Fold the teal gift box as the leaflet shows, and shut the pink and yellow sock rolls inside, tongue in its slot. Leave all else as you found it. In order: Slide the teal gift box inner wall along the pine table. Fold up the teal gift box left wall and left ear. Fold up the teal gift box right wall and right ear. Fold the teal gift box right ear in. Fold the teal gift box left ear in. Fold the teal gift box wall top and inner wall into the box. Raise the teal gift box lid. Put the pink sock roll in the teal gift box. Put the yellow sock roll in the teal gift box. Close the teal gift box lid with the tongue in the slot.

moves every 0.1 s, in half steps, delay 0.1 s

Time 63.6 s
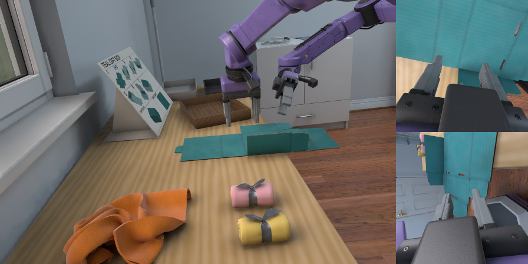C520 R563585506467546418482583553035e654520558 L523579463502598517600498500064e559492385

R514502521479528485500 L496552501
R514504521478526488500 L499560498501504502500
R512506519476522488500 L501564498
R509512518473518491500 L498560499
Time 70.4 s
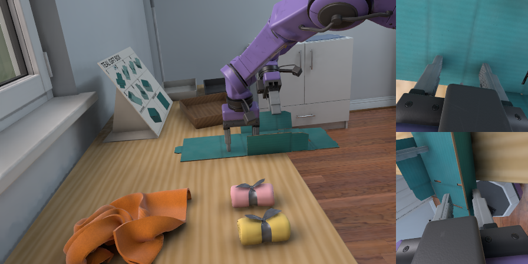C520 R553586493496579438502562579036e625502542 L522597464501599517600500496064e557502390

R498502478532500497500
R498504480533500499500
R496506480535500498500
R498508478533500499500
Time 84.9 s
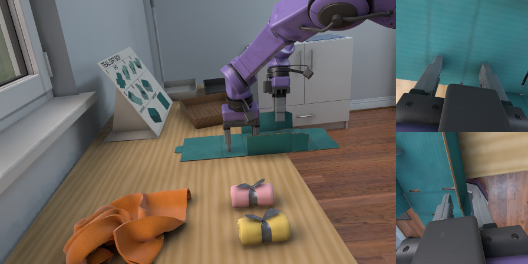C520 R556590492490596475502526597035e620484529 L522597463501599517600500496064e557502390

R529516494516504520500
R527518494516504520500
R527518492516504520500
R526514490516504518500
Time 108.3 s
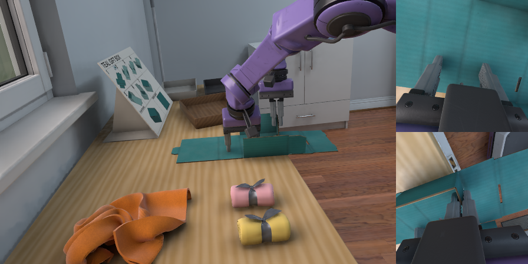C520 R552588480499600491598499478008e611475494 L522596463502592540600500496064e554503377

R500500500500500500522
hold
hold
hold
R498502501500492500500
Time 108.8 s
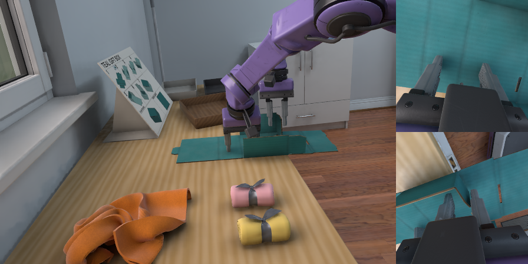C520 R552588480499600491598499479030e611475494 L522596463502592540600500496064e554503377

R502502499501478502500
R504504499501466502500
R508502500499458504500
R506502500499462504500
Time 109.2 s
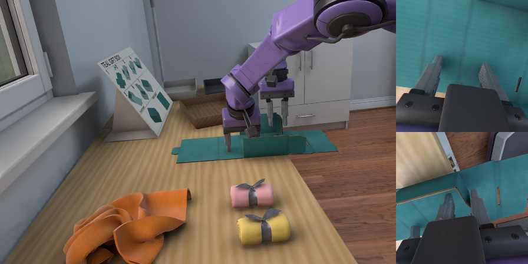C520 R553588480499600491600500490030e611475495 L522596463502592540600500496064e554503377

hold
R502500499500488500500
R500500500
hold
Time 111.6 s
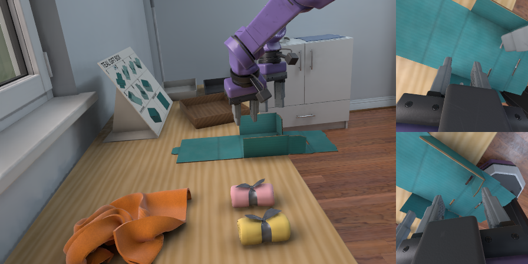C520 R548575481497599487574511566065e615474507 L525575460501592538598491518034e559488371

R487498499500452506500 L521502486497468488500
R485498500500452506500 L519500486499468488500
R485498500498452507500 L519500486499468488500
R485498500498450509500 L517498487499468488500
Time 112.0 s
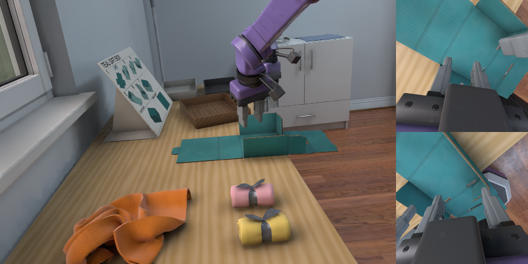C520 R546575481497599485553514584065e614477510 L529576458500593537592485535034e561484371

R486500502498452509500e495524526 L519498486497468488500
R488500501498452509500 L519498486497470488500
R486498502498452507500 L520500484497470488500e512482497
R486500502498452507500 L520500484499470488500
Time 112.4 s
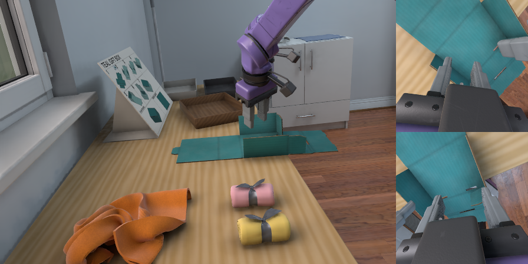C520 R543575481497599483524517595065e613482515 L532575455500593536582480553034e564479371

R484500501498452509500 L520500484499468488500
R483500499499452511500 L520500484499468488500
R480498497497452511500 L521500486499468488500
R481498499497452511500 L519498486497468488500
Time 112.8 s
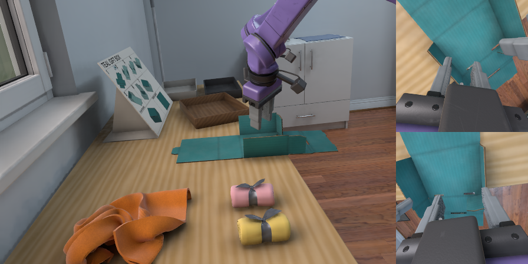C520 R540575482497598481497519598065e612485517 L535576452500593536570475567034e566476371

R480498497496454514500 L519500486496468487500
R479500498496454514500 L519500486496468487500
R478500496496454514500 L520500484499470488500
R478500496496454514500 L520498484499470488500
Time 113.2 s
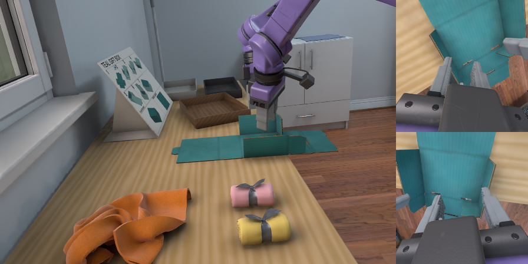C520 R536575481495597478470520593065e611489519 L538576450500594534555471578034e569472372

R477500494496454514500 L518498484499468488500
R477500494496454514500e493534512 L519498486499468488500
R477502494496452514500 L521500486497468488500
R478500496496452516500 L521500486497468488500
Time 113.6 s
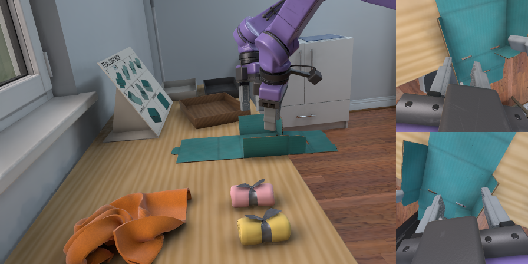C520 R533575480495596474446519582065e609494521 L541575448500594534539469587034e572469372

R480500495496454514500 L521500486497468488500
R480500495496454514500 L520500484499470488500
R480500495496454514500 L520502484499470488500
R479502493496454514500 L517506487499472488500
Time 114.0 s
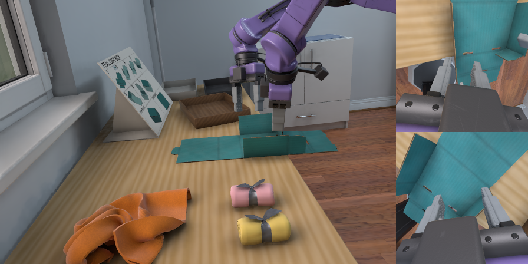C520 R529575480495595470425516564065e608499521 L544575445501595533521468592034e575466373

R480500495496454514500 L514512492497474490500
R480500495496454514500 L513520496498480492500
R480498495494452514500 L513528502498484494500
R480500495494452516500 L510536507499490496500
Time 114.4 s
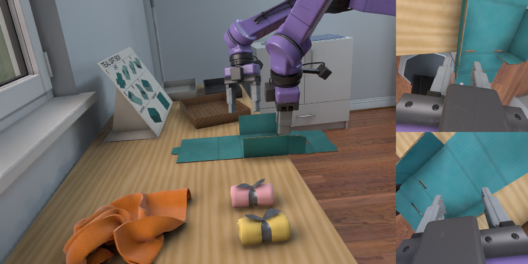C520 R526575479496594467411512545065e607503521 L546577444501595532508468594034e576465375

R478502496496454514500 L510542512499492496500
R480506495496456514500 L506544515
R482510495497460511500 L504544515
R486518494497466511500 L501538512
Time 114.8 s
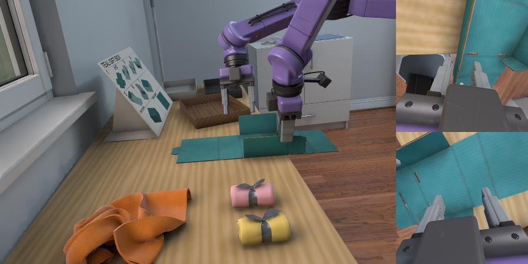C520 R522575478497593463402505520065e605507518 L548584446502595531503469595034e574468380

R490526495498474509500 L500528508
R493538496498482507500 L499516504
R495548497
R498558499e494540493 L500502500
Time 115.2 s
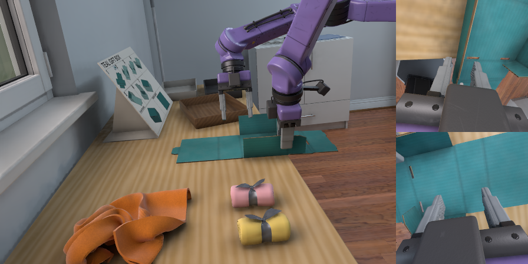C520 R521580477499592462400501506065e603512516 L548589447502595531503469595034e572471383

R498562501500498500500
R500560500
R498554501
R498542501
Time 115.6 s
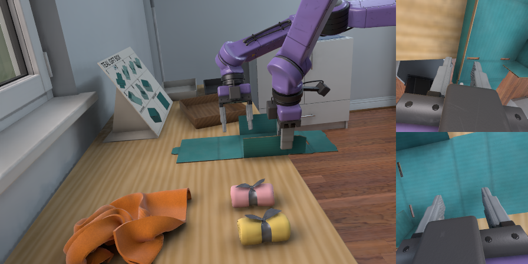C520 R520590477499592461400501504065e602520513 L548589447502595531503469595034e572471383

R499532502
R500524500
R500518500
R502514499
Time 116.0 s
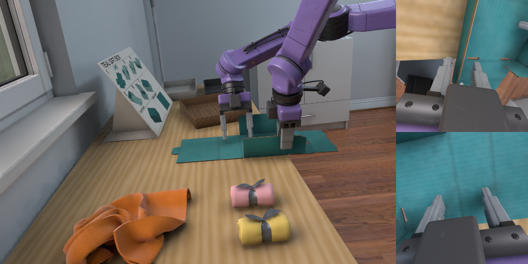C520 R520595477499592461400501504065e601522512 L548589447502595531503469595034e572471383

R502512499
R502510499
R502512499
R502512499500500500500
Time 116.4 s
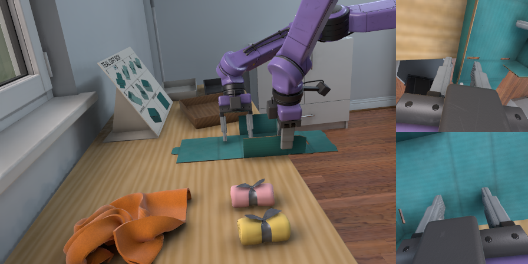C520 R520596477499592461400500504065e601523512 L548589447502595531504469595034e572471383

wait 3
L497498503
L496494507
L495492512
L498492515
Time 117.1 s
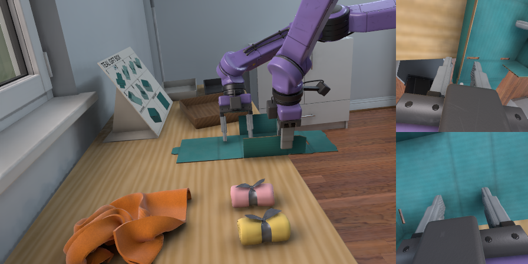C520 R520596477498592461400500504065e601523512 L548588448502595531504469595034e572471383

L500494521
L501496527
L500500529
L501502531
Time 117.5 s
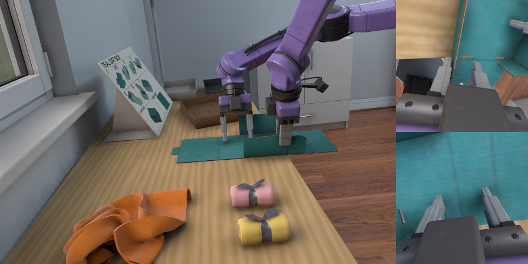C520 R520596477498592461400500504065e601523512 L548587451502595531503469595035e572471386

L501506531
L501508531
L502510529
L501512527
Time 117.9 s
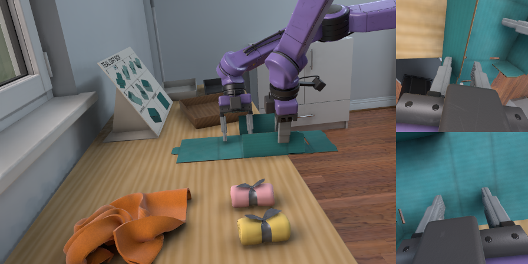C520 R520596477498592461400500504065e601523512 L548588455502595531504469595035e572472389

L500514523
L499516519
L498514515
L499512513
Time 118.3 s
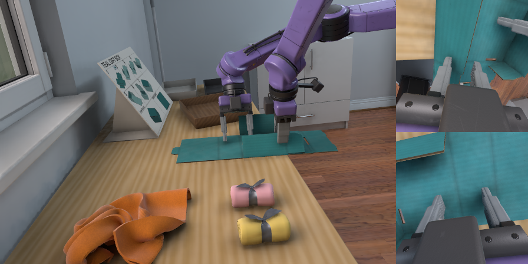C520 R520596477498592461400500504065e601523512 L548590459502595531504469595035e572474393

hold
L498510509
hold
hold
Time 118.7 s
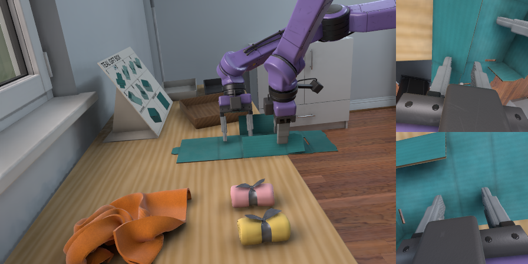C520 R520596477498592462400500504065e601523512 L548590460502595531504469595035e572475394

L498508507502500501500
hold
hold
hold
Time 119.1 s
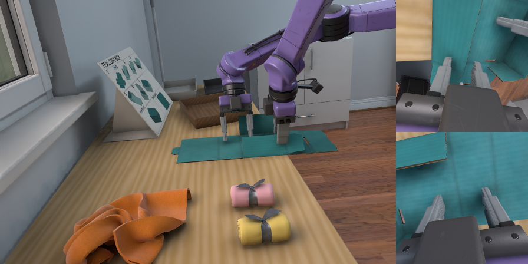C520 R520596477498592462400500504065e601523512 L548590460502595531504469595035e572475394

hold
hold
hold
hold
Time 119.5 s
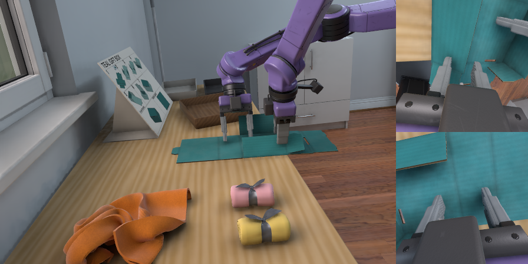C520 R520596477498592462400500504065e601523512 L548591460502595531504469595035e572475394

hold
hold
hold
hold
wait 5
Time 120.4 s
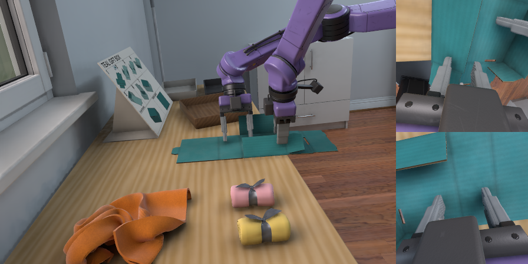C520 R520596477499592462400500504065e601523512 L548591460502595531504469595035e572475394

hold
hold
hold
hold
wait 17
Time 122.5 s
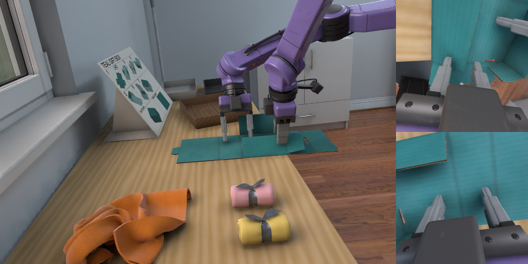C520 R520596477499592462400500504065e601523512 L548591460502595531504469595035e572475394

hold
hold
hold
hold
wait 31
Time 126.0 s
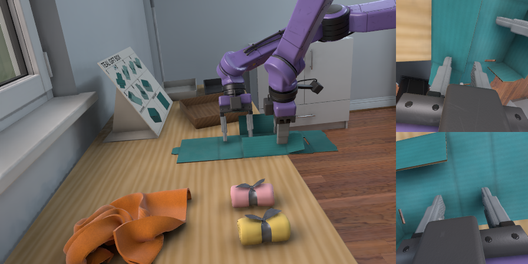C520 R520596477499592462400500504065e601523512 L548591460502595531504469595035e572475394

hold
hold
hold
hold
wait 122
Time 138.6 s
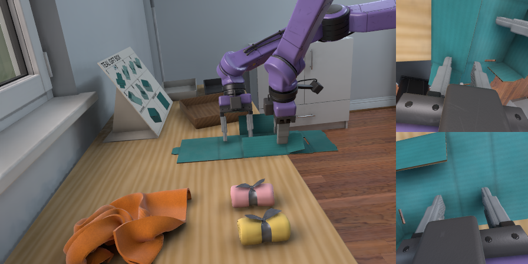C520 R520596477499592462400500504065e601523512 L548591460502595531504469595035e572475394

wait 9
L498504501
L497500497
L496494493
L497490488
L497486482
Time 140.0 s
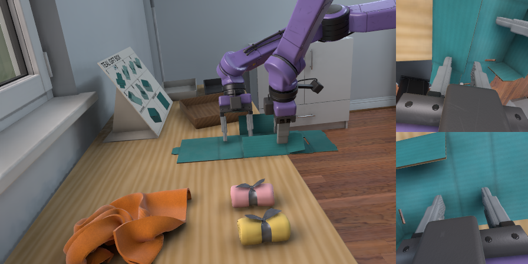C520 R520596477499592462400500504065e601523512 L548590459501595531504469595035e572474393

L496486478
L497486474
L496490472e495490468
L497494470e495492468
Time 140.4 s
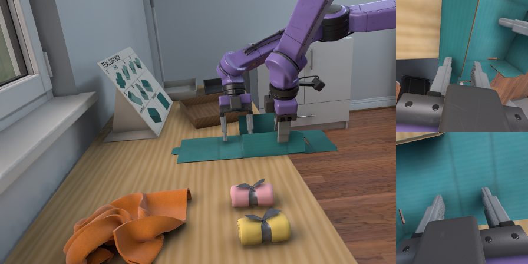C520 R520596477499592462400500504065e601523512 L548588456501595532504468595035e572472390

L497496470
L500502471
L501506475498500499500
L511510480492500500500
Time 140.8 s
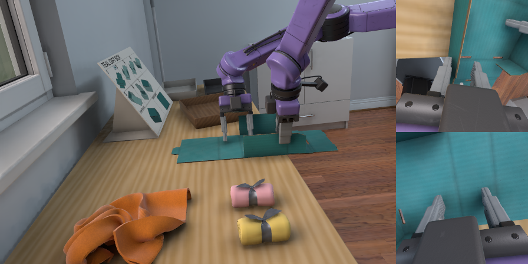C520 R520596477499592462400500504065e601523512 L548587451501595532504468595034e572471385

L519510486487500499500
L528510490484500501500
L531508493482500501500
L531508493480500502500
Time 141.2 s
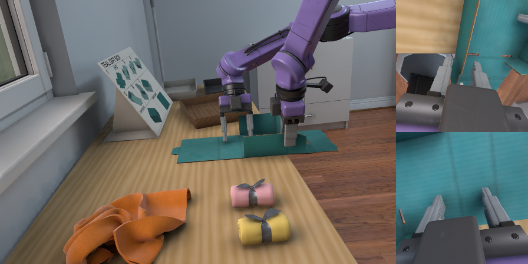C520 R520596477499592462400500504065e601523512 L552588448501597524504476597034e575469389

L527508494480500502500
L525508493481500499500
L521508494484500501500
L517506495487500499500
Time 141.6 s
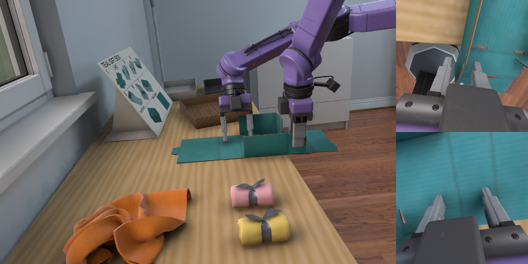C520 R520596477499592461400500504065e601523512 L556589447501599515504485599034e579467395

L513504496490500501500
hold
L504502499
hold
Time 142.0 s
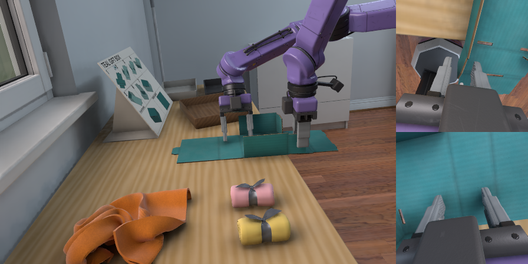C520 R520596477499592461400500504065e601523512 L558590447500600509504491599034e582466399

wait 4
L496502501
hold
hold
hold
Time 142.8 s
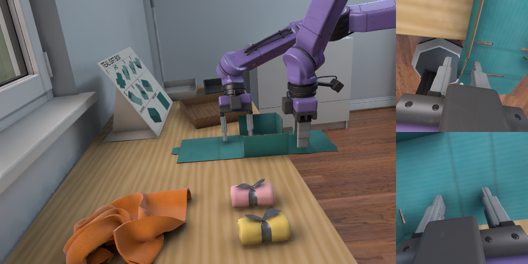C520 R520596477499592462400500504065e601523512 L558590447500600509504491599034e582467400

hold
Le482506482
Le465512466
Le452520449
Le447526445
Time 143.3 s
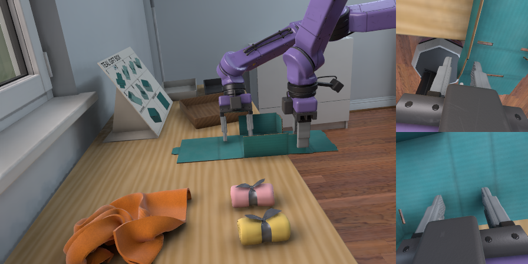C520 R520596477499592461400500504065e601522512 L558590447500600509504491599034e578468395

Le445534439
Le442542436
Le444548435
hold
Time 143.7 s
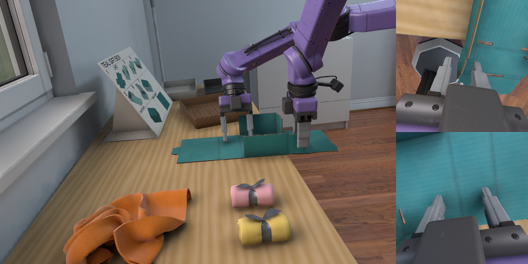C520 R520596477499592461400500504065e601523512 L558590447500600509504491599034e572472388

hold
hold
hold
hold
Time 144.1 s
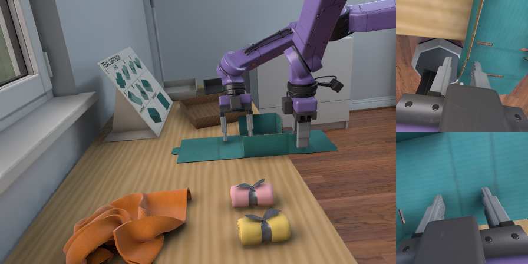C520 R520596477499592461400500504065e601523512 L558590447500600509504491599034e567476382

L502502499501502487500
L504502499501502475500e466544462
L506502498500504465500
L506502498499504461500
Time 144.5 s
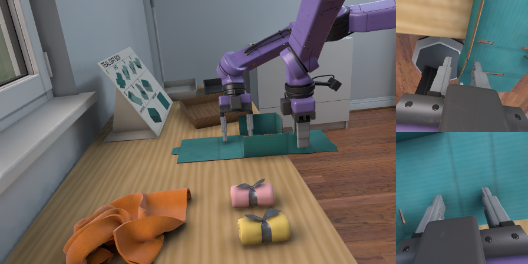C520 R520596477499592461400500504065e601523512 L559590447508599510504490599034e565479380

L508500498499504459500
L508500498499504461500
L506500498500502471500
L502500499
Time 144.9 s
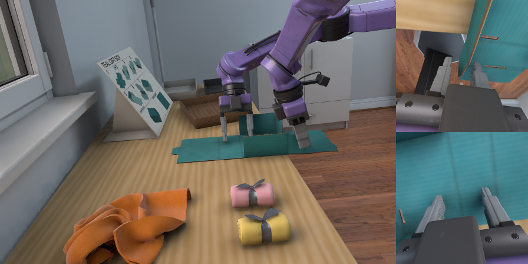C520 R520596477499592462400500504065e601523512 L560590446531595509504489599034e558490374

hold
L501500502501500498474
hold
L498502501
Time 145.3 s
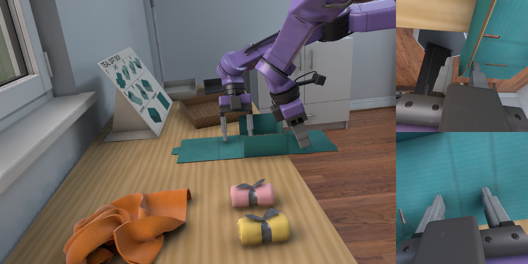C520 R520596477499592462400500504065e601523512 L560590446533594509504489599014e558491374

hold
hold
L499500502500496500500
L499500504500490500500
L498500507499480498500
